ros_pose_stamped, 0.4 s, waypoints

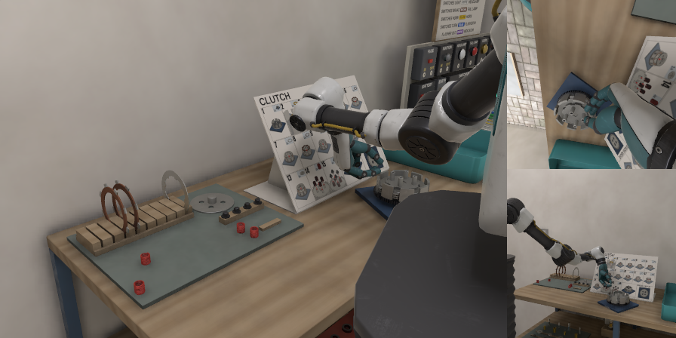R 287 -658 112, -69 -61 -38, 29 25 -92, 6, tips 15 37 124, 24 58 125, 8 59 125, -10 43 56, -22 41 51. Base. Camera 83 389 512, 42 -83 -37, -89 -46 -1
pose: {position: {x: 0.2867, y: -0.6577, z: 0.1117}, orientation: {x: -0.342, y: -0.758, z: 0.505, w: 0.228}}
gripper: {position: 0.0064}
thumb: {thumb_x: 0.0148, thumb_y: 0.0370, thumb_z: 0.1245}
index: {index_x: 0.0239, index_y: 0.0584, index_z: 0.1251}
middle: {middle_x: 0.0082, middle_y: 0.0586, middle_z: 0.1253}
ring: {ring_x: -0.0098, ring_y: 0.0430, ring_z: 0.0560}
little: {little_x: -0.0222, little_y: 0.0413, little_z: 0.0508}
base: {forward: 0.0000, left: 0.0000, turn_left: 0.000}

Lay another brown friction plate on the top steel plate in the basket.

pose: {position: {x: 0.2866, y: -0.6574, z: 0.1185}, orientation: {x: -0.342, y: -0.758, z: 0.505, w: 0.229}}
gripper: {position: 0.0078}
thumb: {thumb_x: 0.0148, thumb_y: 0.0356, thumb_z: 0.1245}
index: {index_x: 0.0239, index_y: 0.0579, index_z: 0.1251}
middle: {middle_x: 0.0072, middle_y: 0.0584, middle_z: 0.1253}
ring: {ring_x: -0.0097, ring_y: 0.0411, ring_z: 0.0636}
little: {little_x: -0.0210, little_y: 0.0400, little_z: 0.0559}
base: {forward: 0.0000, left: 0.0002, turn_left: 0.000}
